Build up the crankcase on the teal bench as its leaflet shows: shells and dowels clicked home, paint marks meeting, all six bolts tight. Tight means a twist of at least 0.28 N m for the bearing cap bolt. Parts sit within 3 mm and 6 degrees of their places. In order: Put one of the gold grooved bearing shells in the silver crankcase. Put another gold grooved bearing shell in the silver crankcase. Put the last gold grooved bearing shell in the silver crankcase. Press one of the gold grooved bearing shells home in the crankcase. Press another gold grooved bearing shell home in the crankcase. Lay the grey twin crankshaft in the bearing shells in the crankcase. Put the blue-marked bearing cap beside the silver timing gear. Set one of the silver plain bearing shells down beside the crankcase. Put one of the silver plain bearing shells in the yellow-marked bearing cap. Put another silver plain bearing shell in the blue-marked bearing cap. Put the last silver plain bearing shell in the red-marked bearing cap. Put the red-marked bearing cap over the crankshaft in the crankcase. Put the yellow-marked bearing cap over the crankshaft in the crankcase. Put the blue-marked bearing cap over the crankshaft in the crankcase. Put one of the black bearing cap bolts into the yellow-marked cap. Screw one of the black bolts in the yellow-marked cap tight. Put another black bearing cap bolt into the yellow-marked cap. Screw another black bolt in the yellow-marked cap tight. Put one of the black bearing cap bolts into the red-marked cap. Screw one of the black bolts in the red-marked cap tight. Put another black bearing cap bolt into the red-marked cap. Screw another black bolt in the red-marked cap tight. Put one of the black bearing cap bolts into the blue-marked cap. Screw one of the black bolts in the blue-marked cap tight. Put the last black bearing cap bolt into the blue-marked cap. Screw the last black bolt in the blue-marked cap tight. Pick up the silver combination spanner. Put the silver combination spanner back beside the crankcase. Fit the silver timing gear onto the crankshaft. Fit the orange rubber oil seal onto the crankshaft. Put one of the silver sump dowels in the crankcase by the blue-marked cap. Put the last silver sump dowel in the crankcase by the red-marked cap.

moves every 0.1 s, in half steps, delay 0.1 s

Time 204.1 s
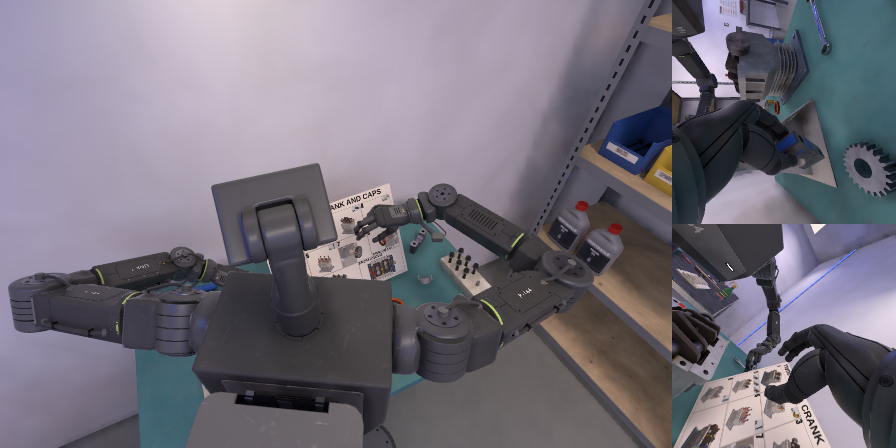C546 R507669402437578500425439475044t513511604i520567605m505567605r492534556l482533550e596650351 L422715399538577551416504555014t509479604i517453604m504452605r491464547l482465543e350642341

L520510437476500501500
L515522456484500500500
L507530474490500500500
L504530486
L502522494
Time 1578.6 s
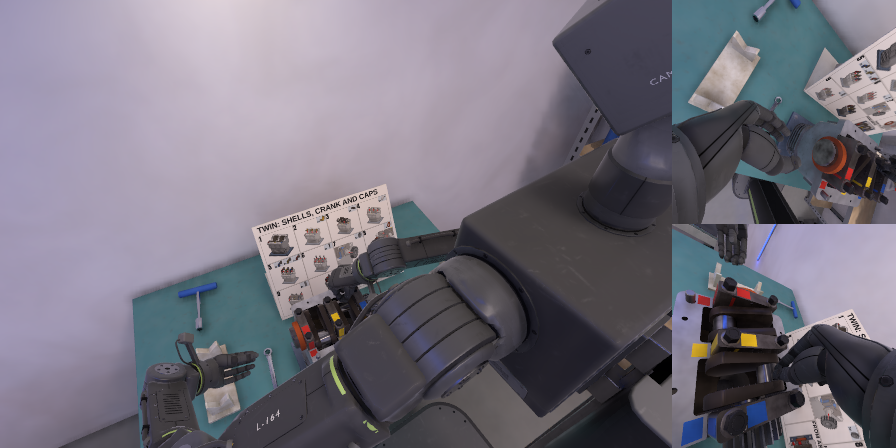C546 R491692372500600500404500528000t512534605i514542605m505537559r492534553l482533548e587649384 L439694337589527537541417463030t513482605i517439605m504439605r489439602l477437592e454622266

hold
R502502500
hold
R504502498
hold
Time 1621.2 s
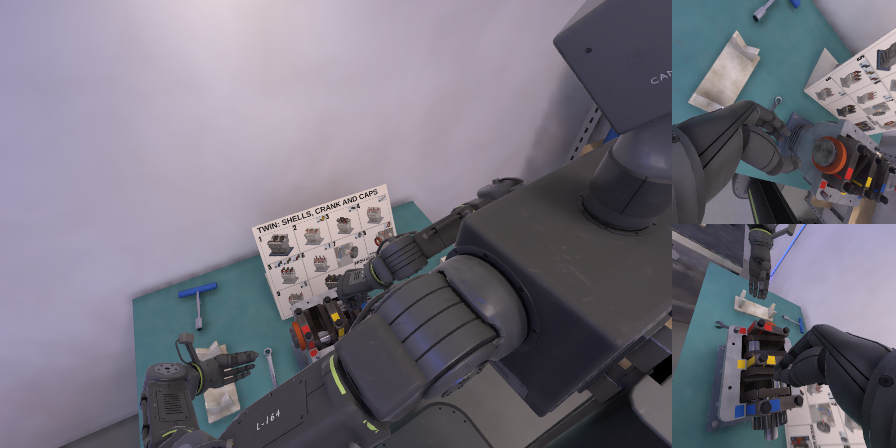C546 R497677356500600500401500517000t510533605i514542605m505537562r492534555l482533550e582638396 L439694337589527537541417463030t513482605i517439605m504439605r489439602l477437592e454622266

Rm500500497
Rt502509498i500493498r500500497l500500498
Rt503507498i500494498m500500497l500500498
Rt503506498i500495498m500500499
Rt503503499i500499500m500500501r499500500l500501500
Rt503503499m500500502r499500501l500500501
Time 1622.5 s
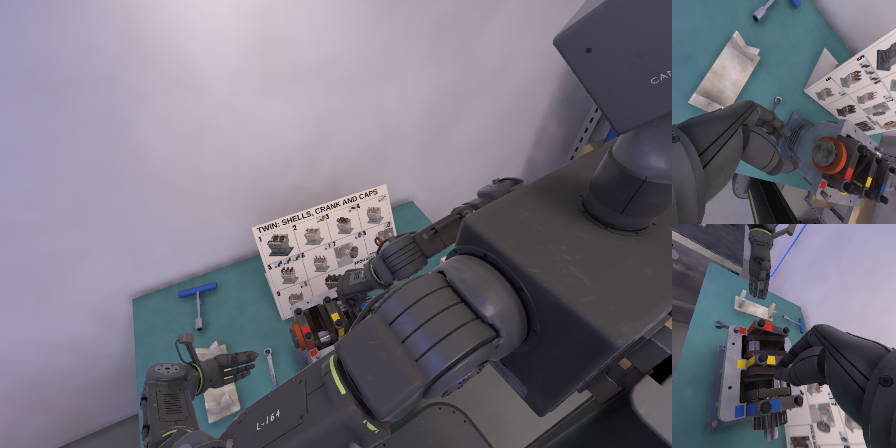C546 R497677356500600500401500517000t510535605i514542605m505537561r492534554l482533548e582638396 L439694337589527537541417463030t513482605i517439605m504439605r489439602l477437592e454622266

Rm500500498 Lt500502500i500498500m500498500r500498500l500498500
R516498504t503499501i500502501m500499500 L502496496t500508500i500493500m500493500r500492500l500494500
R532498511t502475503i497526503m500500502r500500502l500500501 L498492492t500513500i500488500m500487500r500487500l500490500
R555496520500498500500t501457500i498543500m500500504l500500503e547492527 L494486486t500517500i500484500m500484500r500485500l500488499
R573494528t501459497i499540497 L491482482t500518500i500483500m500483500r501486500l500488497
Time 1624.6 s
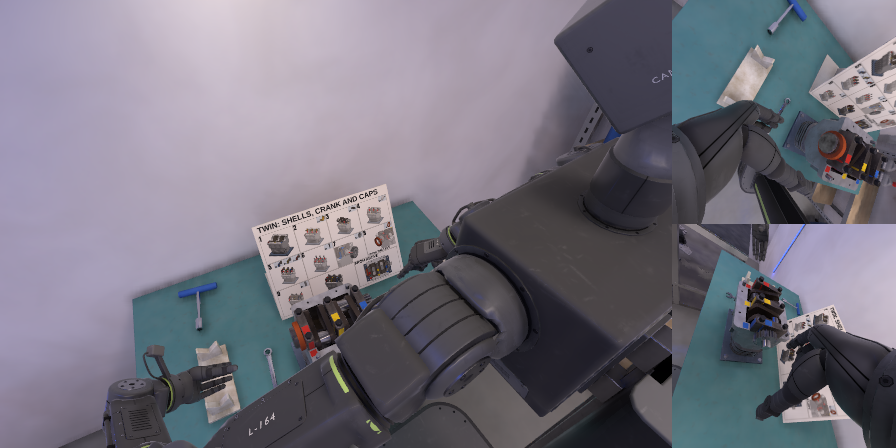C546 R537673373500600499401500514060t512490603i513589604m505536562r492534555l482533550e626626408 L432686327589527537541417463081t512510603i518412605m503411605r489410602l477413586e452614261

hold
hold
L504498500
hold
L506498500
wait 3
L502498500
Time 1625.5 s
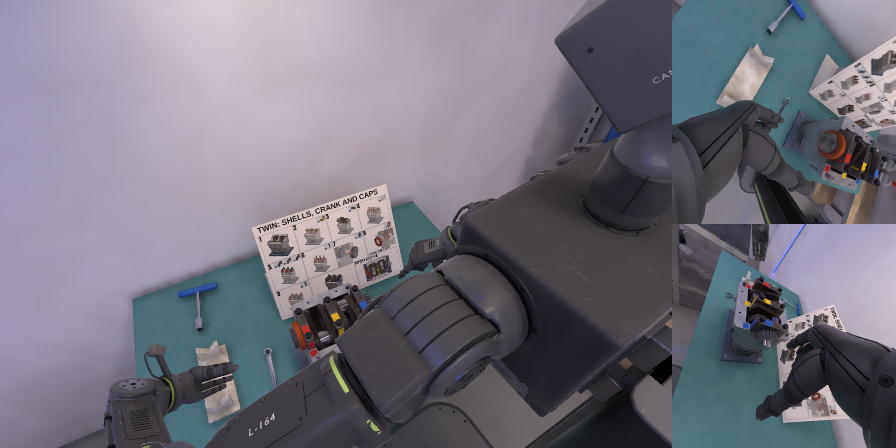C546 R537673373500600499401501514060t512490603i513589604m505536562r492534555l482533550e626626408 L432686327589527537541417463081t512510603i518412605m503411605r489410602l477413586e452614261

hold
hold
hold
hold
hold
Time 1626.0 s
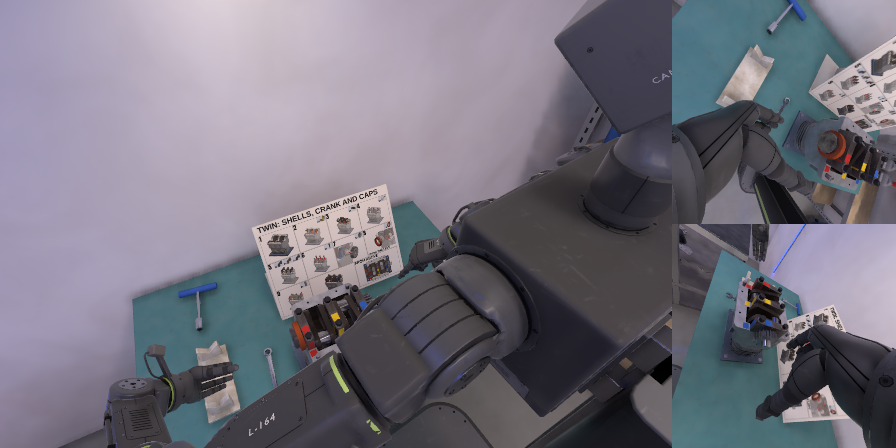C546 R537673373500600499401501514060t512490603i513589604m505536562r492534555l482533550e626626408 L432686327589527537541417463081t512510603i518412605m503411605r489410602l477413586e452614261

hold
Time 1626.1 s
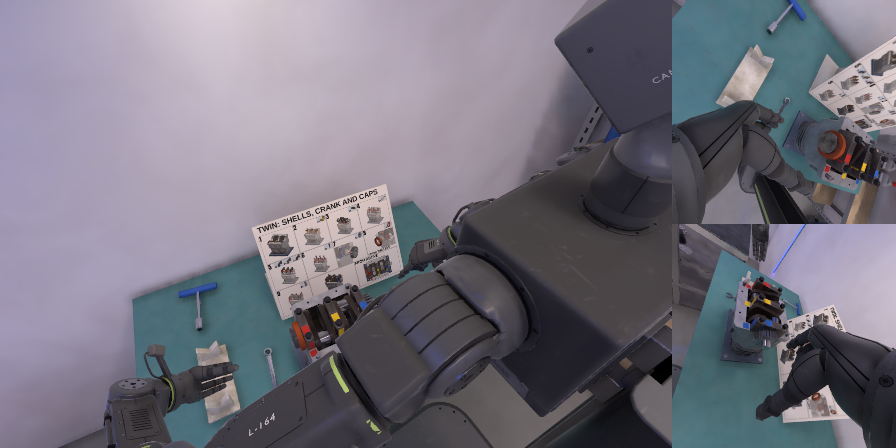C546 R537673373500600499401501514060t512490603i513589604m505536562r492534555l482533550e626626408 L432686327589527537541417463081t512510603i518412605m503411605r489410602l477413586e452614261

hold
hold
hold
hold
hold
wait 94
done
